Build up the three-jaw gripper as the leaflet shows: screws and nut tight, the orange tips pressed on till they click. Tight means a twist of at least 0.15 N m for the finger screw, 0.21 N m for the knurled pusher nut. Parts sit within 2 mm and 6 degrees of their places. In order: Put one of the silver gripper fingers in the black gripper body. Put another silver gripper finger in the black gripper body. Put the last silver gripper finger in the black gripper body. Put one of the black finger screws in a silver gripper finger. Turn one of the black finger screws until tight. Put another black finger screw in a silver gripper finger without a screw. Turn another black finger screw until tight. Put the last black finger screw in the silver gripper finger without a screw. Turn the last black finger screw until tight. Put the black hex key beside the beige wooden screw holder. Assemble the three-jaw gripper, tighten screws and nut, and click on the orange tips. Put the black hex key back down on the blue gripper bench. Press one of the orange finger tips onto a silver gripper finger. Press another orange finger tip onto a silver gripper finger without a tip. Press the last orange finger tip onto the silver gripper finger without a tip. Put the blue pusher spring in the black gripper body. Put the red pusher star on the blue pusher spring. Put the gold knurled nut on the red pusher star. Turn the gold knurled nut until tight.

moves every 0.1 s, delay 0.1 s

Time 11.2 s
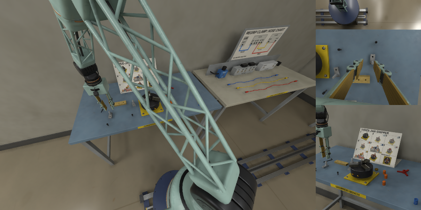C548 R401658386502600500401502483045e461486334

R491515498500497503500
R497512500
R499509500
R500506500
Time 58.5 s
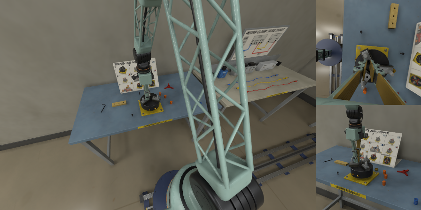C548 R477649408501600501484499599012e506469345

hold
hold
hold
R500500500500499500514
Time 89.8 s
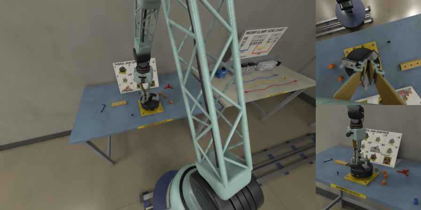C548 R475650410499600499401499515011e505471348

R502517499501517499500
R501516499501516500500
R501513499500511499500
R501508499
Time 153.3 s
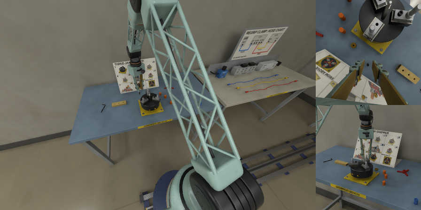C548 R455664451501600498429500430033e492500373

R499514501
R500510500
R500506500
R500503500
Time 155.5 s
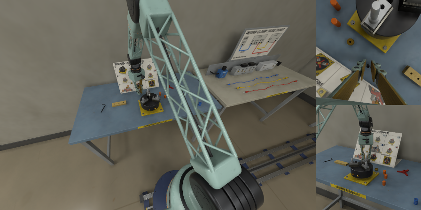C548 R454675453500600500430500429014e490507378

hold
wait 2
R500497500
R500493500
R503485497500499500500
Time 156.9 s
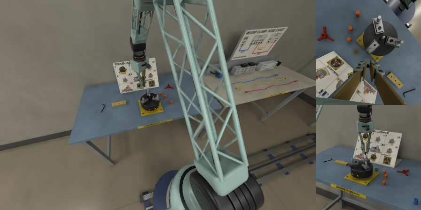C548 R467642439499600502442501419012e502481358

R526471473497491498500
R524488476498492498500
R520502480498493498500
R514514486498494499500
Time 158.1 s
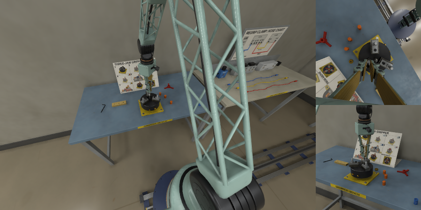C548 R481643424500600500458500409012e510472350

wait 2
R500501501
hold
R500503501
R500504500
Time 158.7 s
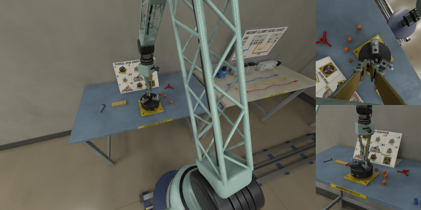C548 R481644424500600500458500409012e510472351

R500505500
R500505500
R500505500
R500505500
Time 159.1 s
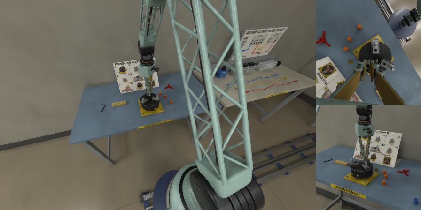C548 R481646424500600500458500409012e510473352

R500505500
R500505500
R500505500
R500503500
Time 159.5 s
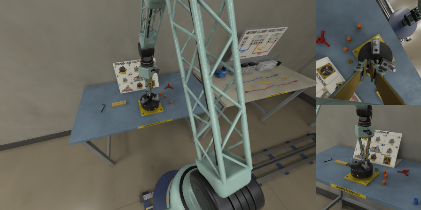C548 R481648424500600500458500409012e509474353

R500502500
hold
hold
R499501499501516500500
R498500498501532500500
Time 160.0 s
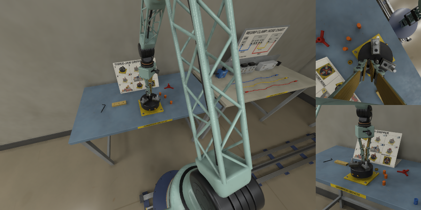C548 R481649424500600500455500411012e509474353

R498500498500537501500
R497500499499536501500
R497499499499536501500
R497500499500537501500
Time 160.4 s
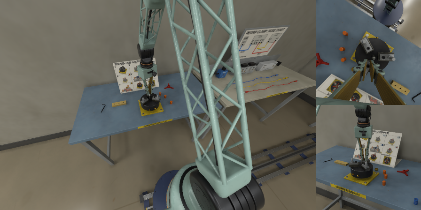C548 R480649423500600500418500442012e508474353

R497500500501537501500
R497500500500537501500
R497499501499537500500
R497499501500537501500
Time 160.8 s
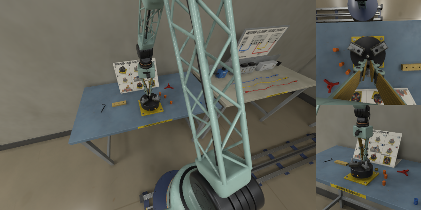C548 R479649423501600500400501503012e507474353

R497500502501537501500
R498500502501534501514
R499500502500519500507
R500500501500501500500
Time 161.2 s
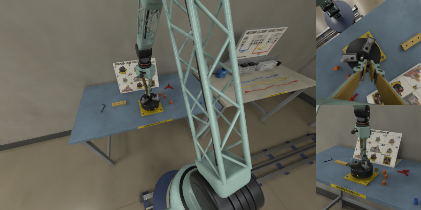C548 R478649423501600500415501552014e507474353

R501500499500482501500
R503500499500467501500
R504499499500461500500
R503500500500460500500
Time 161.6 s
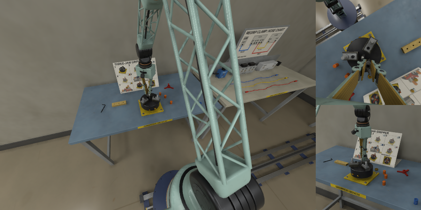C548 R478649423500600500402500521020e508474352

R503500500500461500500
R504500500500461500500
R503500500500461500500
R503500501500461500500
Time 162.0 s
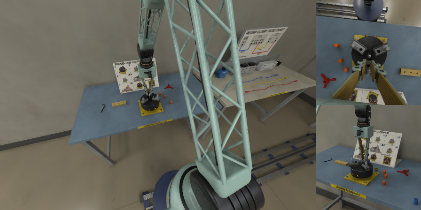C548 R480649423500600500408500461020e509474352

R502501502500460500500
R502501503500460500500
R502500503500464499481
R502499501500480499500
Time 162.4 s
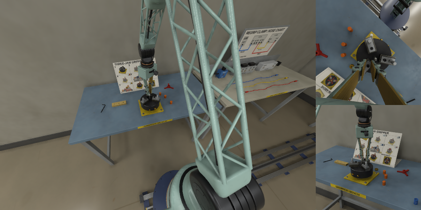C548 R481649424500600500447500415020e509474353

R500500500500498500500
R499500499500518500500
R498500498500534500500
R497500498501540500500
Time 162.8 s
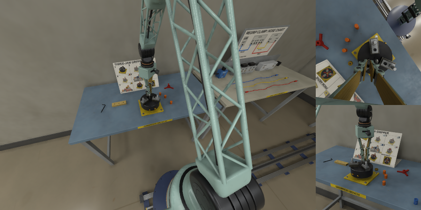C548 R481649424500600500441500419011e509474353

R497500499500540500500
R497500499500540501500
R497500500500540501500
R497500500500540501500
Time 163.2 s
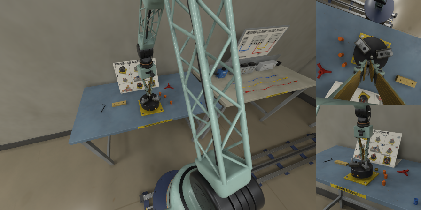C548 R480649423501600500408501462011e508474352

R497500501500540501500
R497500501500539501500
R497500502500539500500
R497500502500537500514
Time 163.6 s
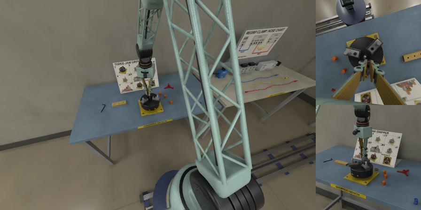C548 R478649423500600500402500522011e507474353

R499500501501521501508
R500500501501502501500
R502500500500482501500
R503501499500467500500
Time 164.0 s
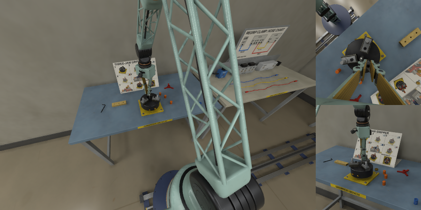C548 R477649423501600500414501552020e507474353

R504500499500461500500
R503500500500460500500
R503500500500461500500
R503500500500461500500
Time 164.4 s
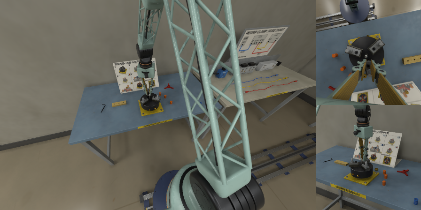C548 R479649423500600500400500491019e508474352

R503500501500460500500
R503500502500461500500
R502500502500461500500
R502500502500461500500
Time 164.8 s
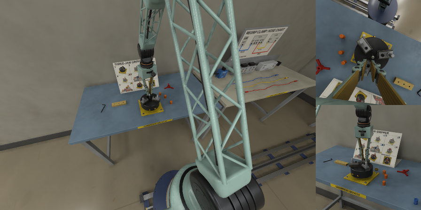C548 R480649424500600500424500435019e509474353

R502500502500464500481
R501500501500479500500
R500500500500498500500
R499500499500518500500
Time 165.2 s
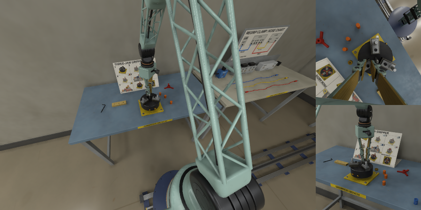C548 R481649424500600500457500410019e509474353

R499500498500533500500
R498500498500539500500
R497500498500540500500
R497500499500540500500
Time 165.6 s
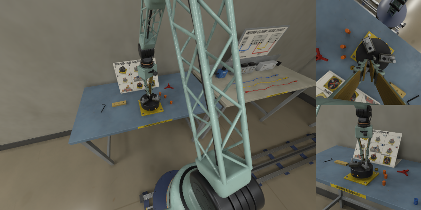C548 R480649423500600500424500436012e509474353

R497500499500539500500
R497500500500539501500
R497500500500539501500
R497500501500539501500
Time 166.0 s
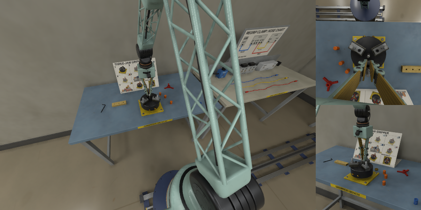C548 R479649423501600501400501492012e508474352

R497500501500539501500
R497500501500537501500
R498500501500523501500
hold
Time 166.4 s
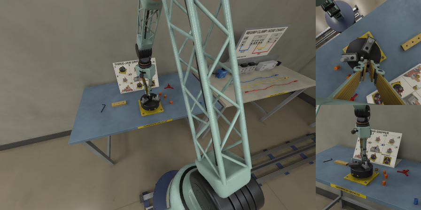C548 R478649423501600500413501549012e507475353

hold
hold
R500500500500498500515
R500500500500494500507
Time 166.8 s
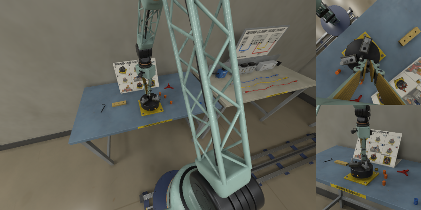C548 R478649423500600500416500555012e507475353

R501500499500481500500
R503500499500468500500
R504500499501462500500
R503500500500460500500
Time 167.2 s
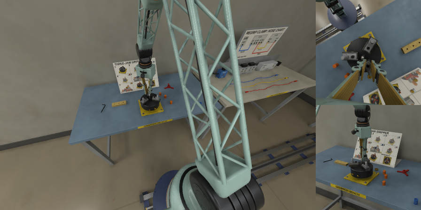C548 R478649423500600500402500522020e508474352

R503500500500460500500
R504501501500461500500
R503500500500461500500
R502500501500461499500
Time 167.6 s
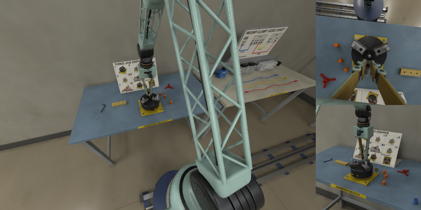C548 R480649423500600500408500461019e509474353

R503500502500461499500
R503500502500461500500
R502500503500464500481
R501500502500479500500
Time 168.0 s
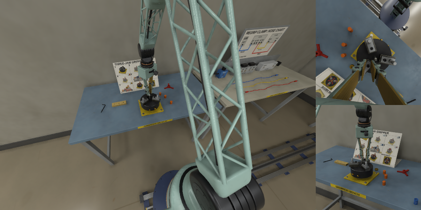C548 R481649424500600500446500416019e509474353

R500500500500498500500
R499500499500518500500
R498500498501533500500
R498500498500539500500
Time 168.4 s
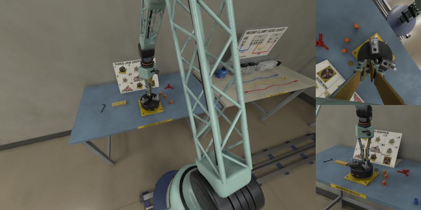C548 R481649424500600500441500420011e509474353

R497500498500540500500
R497500499500540500500
R497500499500540501500
R497500500500539502500
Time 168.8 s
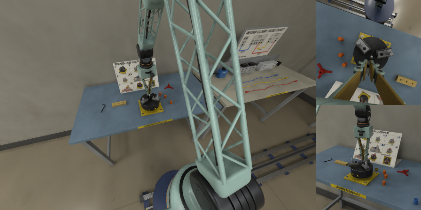C548 R480649423501600501405502469011e508474352

R497500500500539501500
R497500501500539500500
R497500501500540501500
R497500502500537501515
